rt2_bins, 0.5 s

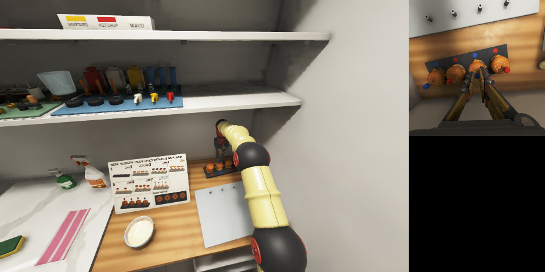R 775 47 106, -3 -1 -100, -7 100 -1, 12. Base. Camera 69 189 807, 82 -3 -57, -4 -100 0

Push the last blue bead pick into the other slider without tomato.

0 128 128 129 128 128 128 197 128 128 128
